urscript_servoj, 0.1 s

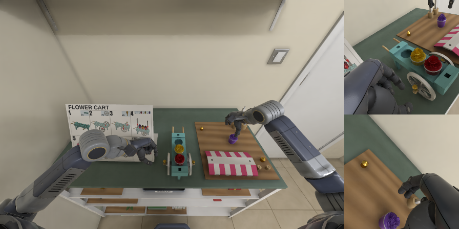R joints 63 64 -69 98 49 -79 16, 539 -314 137, 1 -10 -100, 99 10 0, 68, tips 14 5 124, 24 88 125, 6 88 125, -10 40 66, -21 39 59. L joints 66 55 -82 126 65 -72 35, 374 81 137, -18 -36 -91, -90 43 0, 14, tips 15 -26 124, 15 -68 126, 7 -44 74, -10 -40 66, -22 -40 59. Torso joints 539. Base. Head 0 41. Camera 117 0 608, 75 0 -66, 0 -100 0
servoj([1.0956, 1.1214, -1.2025, 1.7188, 0.8576, -1.3785, 0.2836]) # right
rq_move(75) # right
set_thumb([0.014, 0.005, 0.124]) # right
set_index([0.024, 0.088, 0.125]) # right
set_middle([0.006, 0.088, 0.125]) # right
set_ring([-0.010, 0.040, 0.066]) # right
set_little([-0.021, 0.039, 0.059]) # right
servoj([1.1466, 0.9549, -1.4361, 2.2062, 1.1327, -1.2639, 0.6040]) # left
rq_move(217) # left
set_thumb([0.015, -0.026, 0.124]) # left
set_index([0.015, -0.068, 0.126]) # left
set_middle([0.007, -0.044, 0.074]) # left
set_ring([-0.010, -0.040, 0.066]) # left
set_little([-0.022, -0.040, 0.059]) # left
set_torso([0.539])
set_base([0.000, 0.000, 0.0000])
set_head([-0.0003, 0.7214])

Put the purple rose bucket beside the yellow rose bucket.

servoj([1.1221, 1.1053, -1.2256, 1.6560, 0.8195, -1.3316, 0.2938]) # right
rq_move(74) # right
set_thumb([0.015, 0.005, 0.124]) # right
set_middle([0.006, 0.089, 0.125]) # right
rq_move(216) # left
set_middle([0.006, -0.044, 0.074]) # left
set_base([0.000, 0.000, 0.0001])
